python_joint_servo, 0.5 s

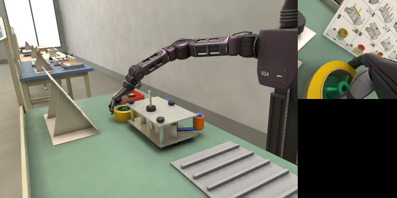R joints 92 56 -117 58 90 -34 24, 609 -445 43, 0 0 -100, 97 -25 0, 65, tips 13 2 104, 20 82 106, 5 77 105, -8 34 55, -18 33 49. Torso joints 657. Base. Camera 968 615 445, -42 -86 -30, -89 46 -7
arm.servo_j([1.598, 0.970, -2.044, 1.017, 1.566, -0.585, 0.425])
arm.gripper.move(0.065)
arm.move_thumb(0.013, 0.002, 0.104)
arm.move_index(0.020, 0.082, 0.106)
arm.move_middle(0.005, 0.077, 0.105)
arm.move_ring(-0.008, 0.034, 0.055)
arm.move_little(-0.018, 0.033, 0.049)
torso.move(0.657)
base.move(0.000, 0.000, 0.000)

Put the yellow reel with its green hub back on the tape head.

arm.servo_j([1.619, 0.978, -2.042, 1.032, 1.558, -0.605, 0.430])
arm.gripper.move(0.046)
arm.move_thumb(0.018, 0.059, 0.084)
arm.move_index(0.018, 0.054, 0.106)
arm.move_middle(0.004, 0.044, 0.095)
arm.move_ring(-0.008, 0.034, 0.051)
arm.move_little(-0.017, 0.033, 0.046)
